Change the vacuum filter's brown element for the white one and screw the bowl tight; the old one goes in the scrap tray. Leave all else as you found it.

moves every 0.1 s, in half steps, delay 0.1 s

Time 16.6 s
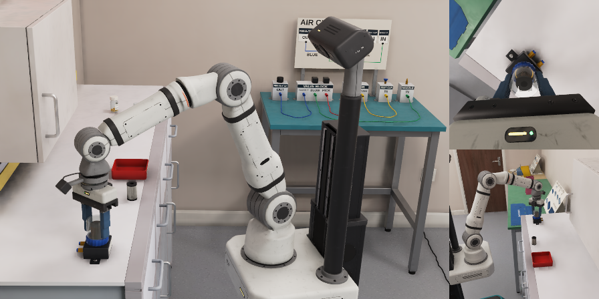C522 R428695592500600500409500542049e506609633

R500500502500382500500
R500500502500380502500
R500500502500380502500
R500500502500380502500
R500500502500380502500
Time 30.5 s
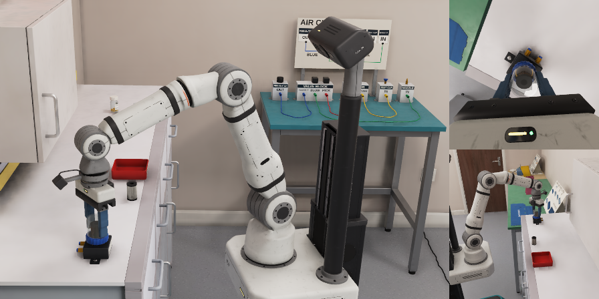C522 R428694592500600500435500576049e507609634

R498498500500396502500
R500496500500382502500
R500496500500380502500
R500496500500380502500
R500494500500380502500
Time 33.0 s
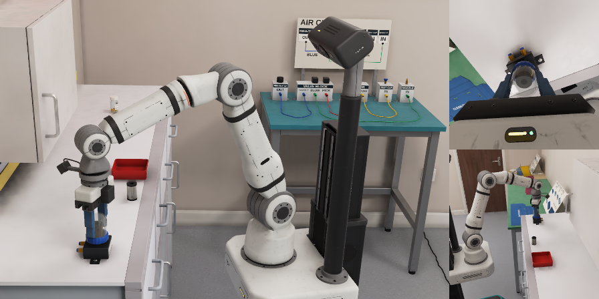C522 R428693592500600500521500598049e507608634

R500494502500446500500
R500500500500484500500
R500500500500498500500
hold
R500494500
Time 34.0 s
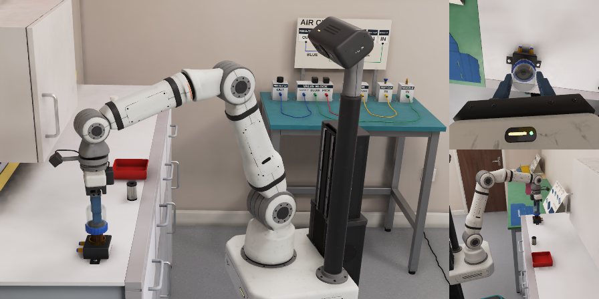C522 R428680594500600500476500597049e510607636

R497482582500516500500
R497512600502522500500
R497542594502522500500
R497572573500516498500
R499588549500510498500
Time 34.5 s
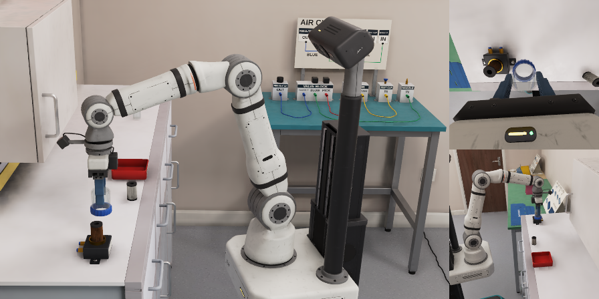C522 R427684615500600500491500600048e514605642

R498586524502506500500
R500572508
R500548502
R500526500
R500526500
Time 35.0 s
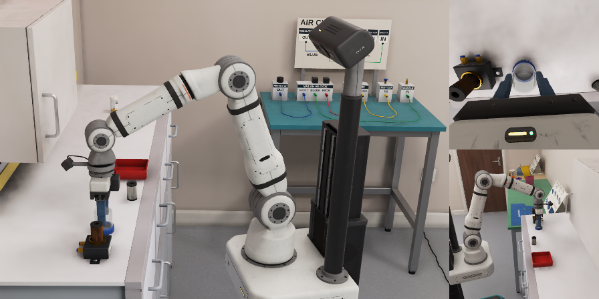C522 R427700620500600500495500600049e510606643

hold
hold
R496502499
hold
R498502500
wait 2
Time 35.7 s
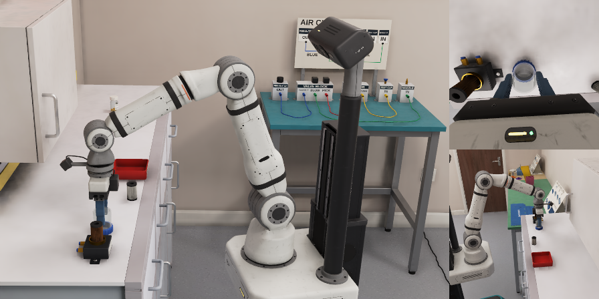C522 R426700619500600500495500600048e510606643

hold
R500500500
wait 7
R500500500500500500514
hold
hold
hold
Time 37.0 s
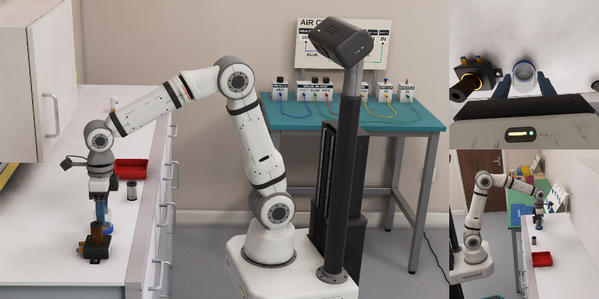C522 R426700620500600500495500600058e510606643

hold
R502496500
R504490501
R504460499
R503428495
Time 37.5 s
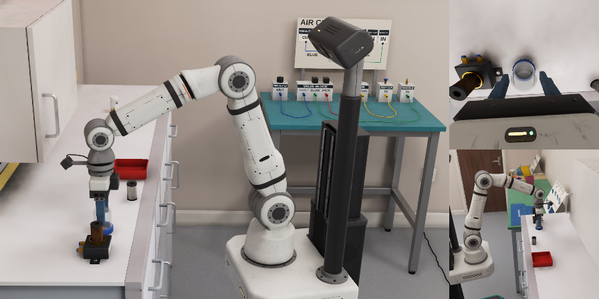C522 R427698620500600500495500600062e510606643

R502424472500494500500
R503442443500486500485
R501468416500482500500
R502486402500478500500
R503504408499480498500
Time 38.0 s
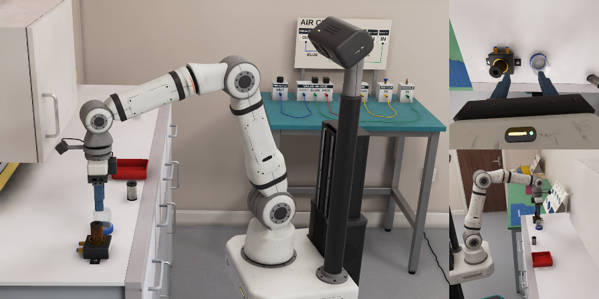C522 R427683603499600501482499598048e511606639

R503518425499484498500
R502538455
R500554484500496502500
R499548498
R500530500
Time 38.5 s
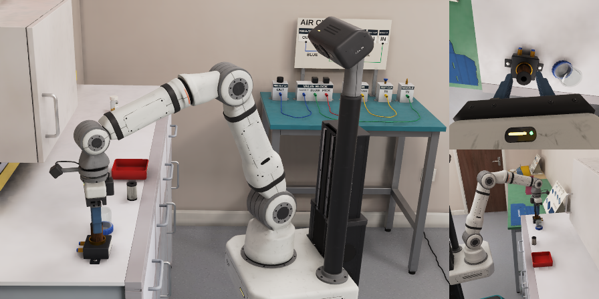C522 R427693592500600500474500597047e507609633

R502514500
hold
hold
R500500500500500500471
hold
hold
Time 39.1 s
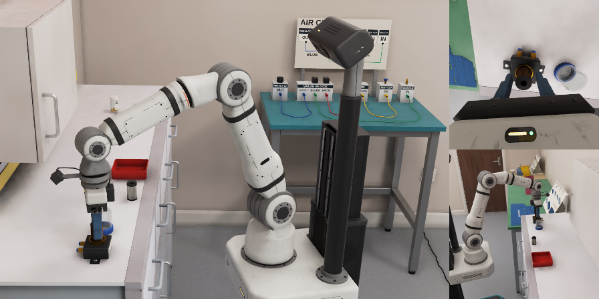C522 R428695592500600500474500597047e507609633

hold
hold
hold
hold
hold
R500484500
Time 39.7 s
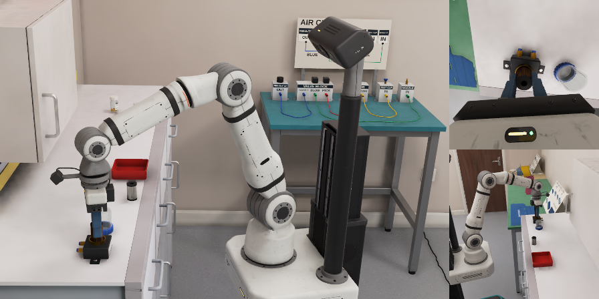C522 R428695592500600500474500597028e507609633

R500466502
R503448507500502500500
R504440517500504500500
R507452551500510500500
R510472580500516500500
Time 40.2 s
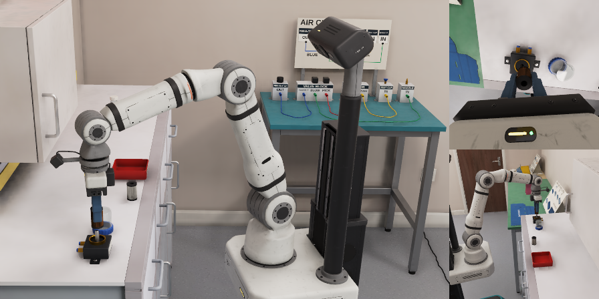C522 R428683595499600500477500597028e509607635

R512488597500520498500
R513496604500522498500
R510500607500524500500
R510500607502524500500
R508500607502526500500
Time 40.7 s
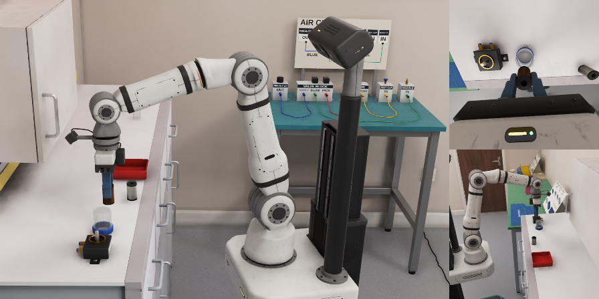C522 R431681625500600499499501600028e520603646

R506500606502526500500
R506500608502528500500
R506498608502528500500
R504500608502528499500
R501500609502528499500
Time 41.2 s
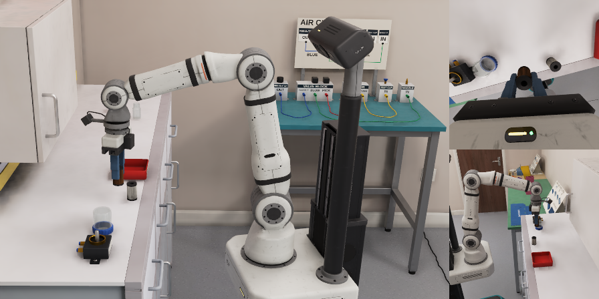C522 R433681654500600500525500597028e524602652

R499500609500528500500
R499500609500528500500
R497500608502528500500
R495500608502526500500
R495500608502526500500
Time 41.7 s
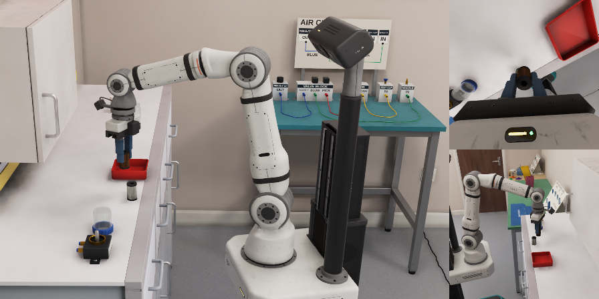C522 R433681683500600499549501587028e520603657

R495502608502526499500
R492504607502524499500
R490510603502520500500
R493522585502516500500
R496530563502512500500
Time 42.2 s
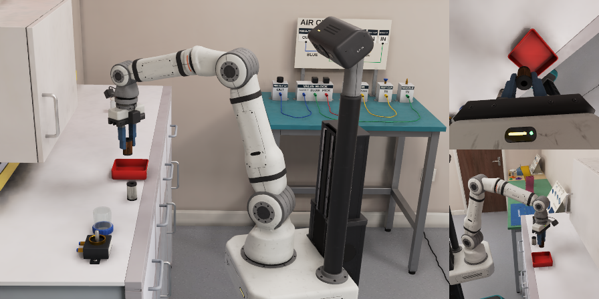C522 R431683708500600500565500576028e513606665

R496530536502508500500
R496522516
R499512504500500500500
R500504500
hold
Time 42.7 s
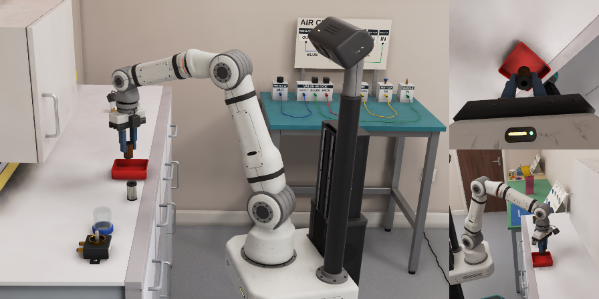C522 R431689715500600500568500573028e509608670

hold
R505512495
R511528490
R508546492
R503556497
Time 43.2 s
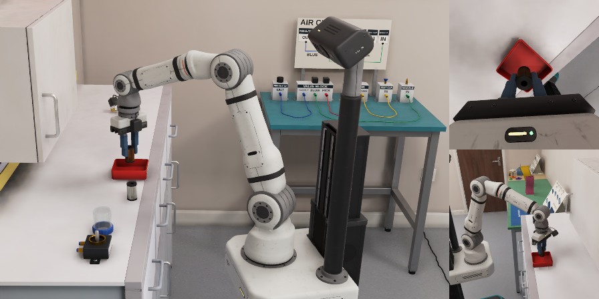C522 R432693714500600500568500573028e510608669

R500548500
R500530500
R500514500
hold
hold
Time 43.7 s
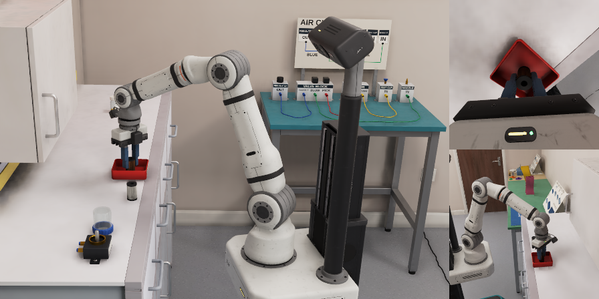C522 R432702714500600500568500573028e507609670

R500500500
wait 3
R500500500500500500514
R500500500500500500512
hold
hold
R500494500
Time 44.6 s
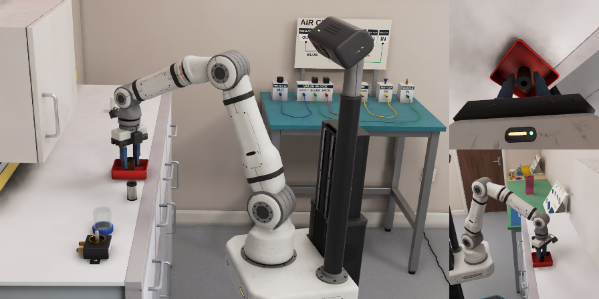C522 R432702714500600500568500573040e507609670

R500480500
R500460498
R502440490500498500500
R504434472500494500512
R508448438500488500500
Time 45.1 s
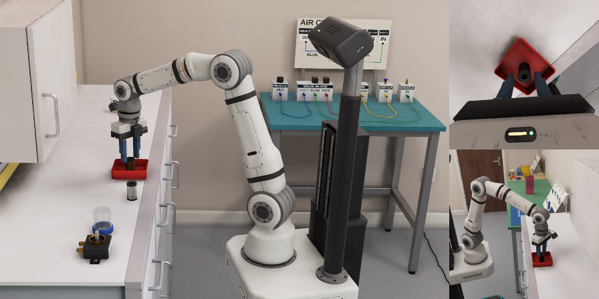C522 R433692712500600500567500574040e511607667

R513468411500482500500
R516484397500478500500
R517494393498478500500
R515500393498476500500
R514502396500476500500
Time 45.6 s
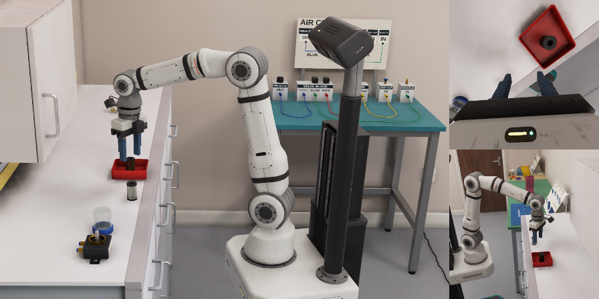C522 R436685690500600500555500584052e520603659

R515506411500478500500
R512512433498482500500
R505514460498488500500
R501514480
hold
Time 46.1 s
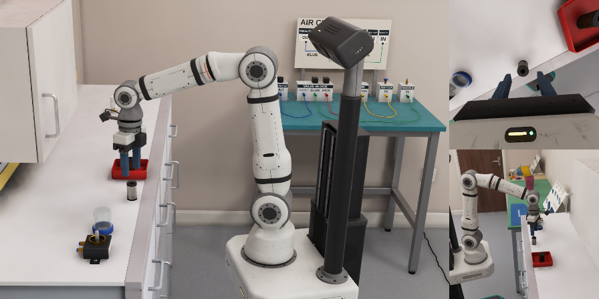C522 R439688669500600501538499592052e527602654

hold
hold
hold
hold
R500502500
hold
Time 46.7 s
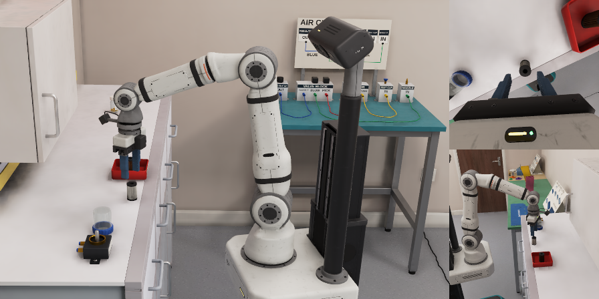C522 R439689668500600500539500592052e526602654

hold
hold
R501516502
R503534503500500500495
R503550503
R502556500
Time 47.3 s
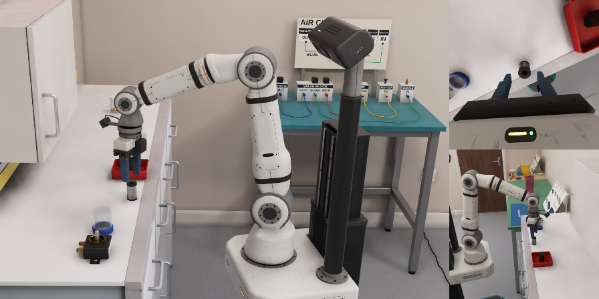C522 R439692669500600500539500592052e525602654

R500546500
R500530500
R502514500
hold
hold
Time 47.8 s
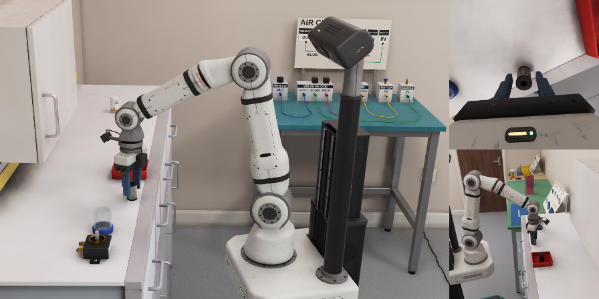C522 R439703669500600500539500592047e522603655

R498498500500500500471
hold
hold
hold
hold
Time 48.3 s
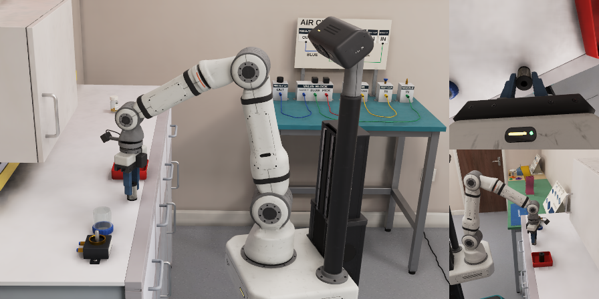C522 R439703669500600500539500592030e522603655

hold
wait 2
R500484500
R500466498500498500500
R499442487500496500500
R497424470500492500500
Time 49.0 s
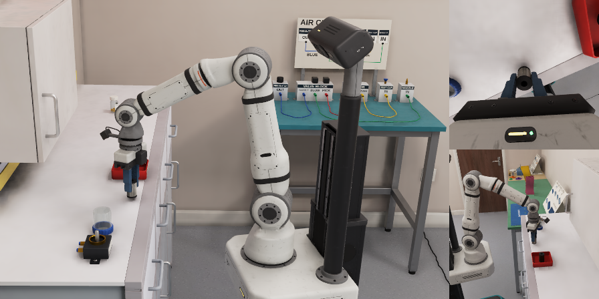C522 R439698668500600500538500593029e525602654

R493428443500484500500
R490444420500478500500
R485464406498474500500
R484478402498472500500
R485488398498472500500
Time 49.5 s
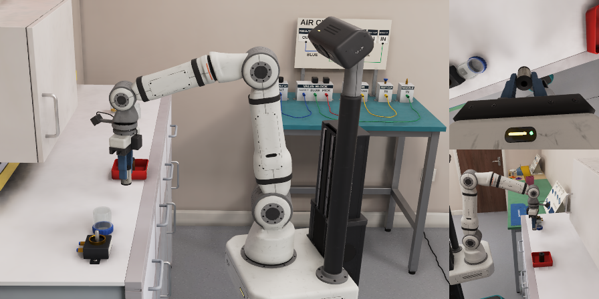C522 R436682649500600500520500598029e527602651

R483496395498474500500
R483498395498474500500
R483500395498474500500
R485502396500476500500
R485502398500478500500
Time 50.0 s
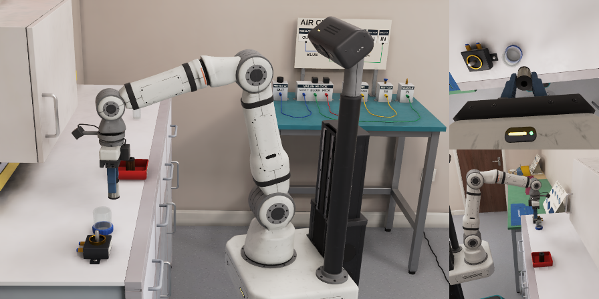C522 R432681624500600500498500600029e521603646

R483502397498478500500
R484504402498480500500
R487510417498482500500
R491516434498486500500
R493518459
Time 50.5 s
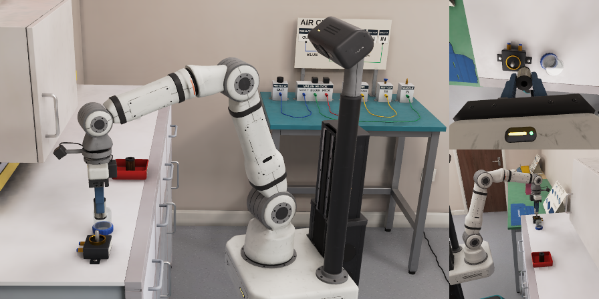C522 R428682598500600501478499598029e511607637

R496516481500498502500
R499510496
hold
hold
R500500500
R500504500
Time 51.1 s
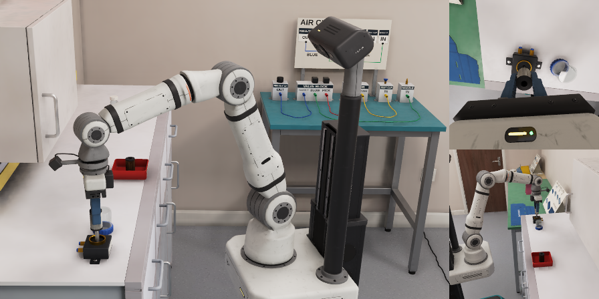C522 R427686592500600500475500597029e508608634

R500510500
R500512500
R500510500
R502510500
R502512500
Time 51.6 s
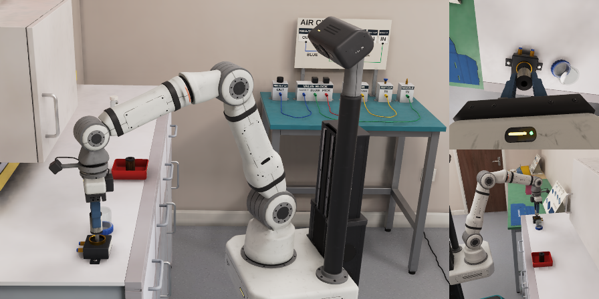C522 R427688592500600500475500597029e508608634

R500512500
R500510500
R500510500
R500510500
R500512500
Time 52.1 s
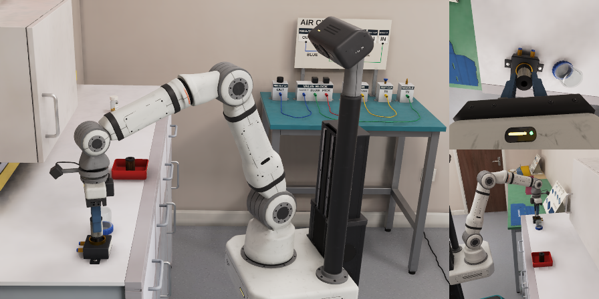C522 R428691592500600500475500597029e507608634

R500512500
R500512500
R500510500
R500510500
R500510500
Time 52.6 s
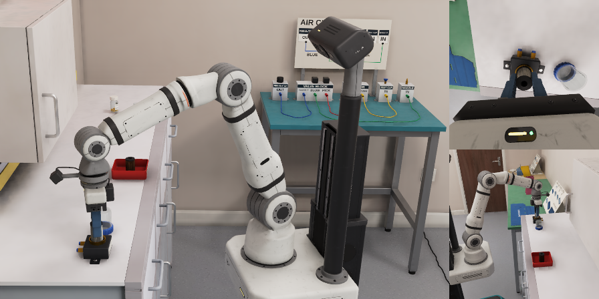C522 R427694592500600500475500597029e507609633

R500512500
R500516500
R500500500
hold
hold
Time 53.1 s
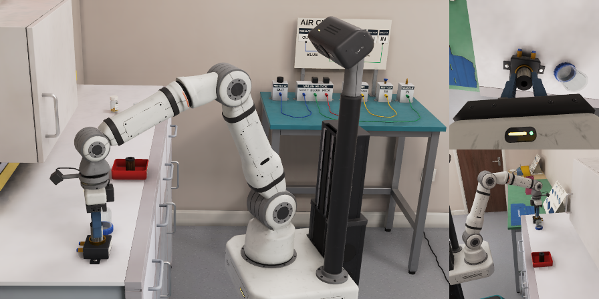C522 R427695592500600500475500597029e506609633

hold
hold
hold
R500500500500500500514
R500500500500500500513
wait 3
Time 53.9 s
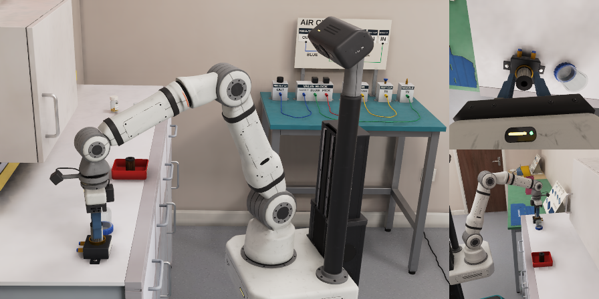C522 R427695592500600500475500597042e506609633

hold
R500498500
R500486500
R501472502
R501454506
R501448515500502500524
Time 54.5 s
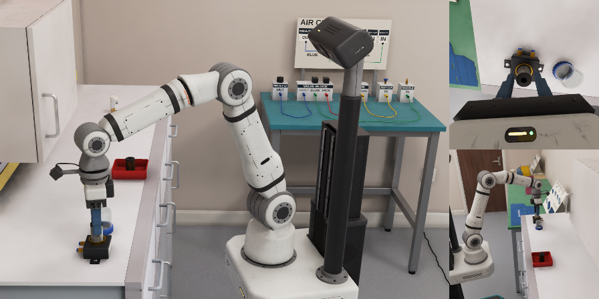C522 R427689593500600500475500597042e508608634

R499460541500508500500
R498478569500514500500
R498492586500518500500
R498498590500520500500
R498508578500518500500
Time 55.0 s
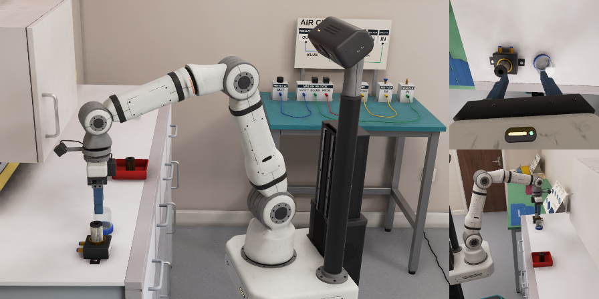C522 R427683610500600500488500599066e513605641

R498514561500514500500
R498516536502508499500
R498516516502504499500
R499510506
hold
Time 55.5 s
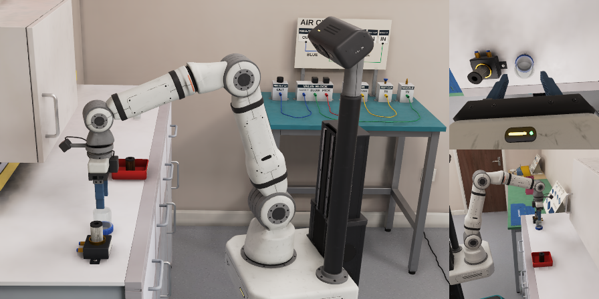C522 R427687619500600500495500600066e513605644

hold
hold
R494518499
R490536500500500500496
R492558500
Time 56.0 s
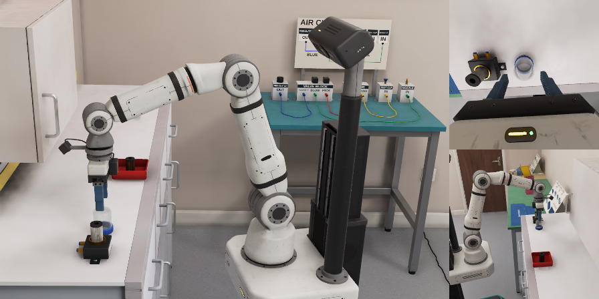C522 R426689620500600500495500600066e513605643

R496568499
R500556500
R500536500
R502516500
hold
